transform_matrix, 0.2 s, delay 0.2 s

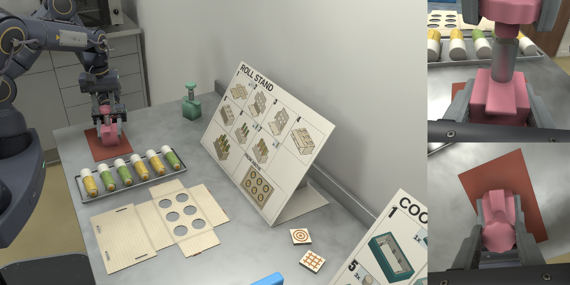R 389 127 1013, 0 -1 -100, -100 3 0, 37. L 388 117 922, 0 -97 -26, -100 0 0, 51. Base. Camera 537 -944 1610, 15 80 -58, 98 -19 -1
right matrix: -0.032 -0.999 0.002 0.389 -0.999 0.032 -0.007 0.127 0.006 -0.002 -1.000 1.013; gripper: 0.037
left matrix: 0.002 -1.000 -0.004 0.388 -0.260 0.003 -0.966 0.117 0.966 0.003 -0.260 0.922; gripper: 0.051
base: 0.000 0.000 0.000

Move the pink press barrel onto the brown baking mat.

right matrix: -0.655 -0.756 -0.001 0.388 -0.756 0.655 -0.011 0.126 0.009 -0.006 -1.000 1.012; gripper: 0.034
left matrix: 0.003 -1.000 -0.001 0.388 -0.260 0.000 -0.966 0.117 0.966 0.003 -0.260 0.922; gripper: 0.041
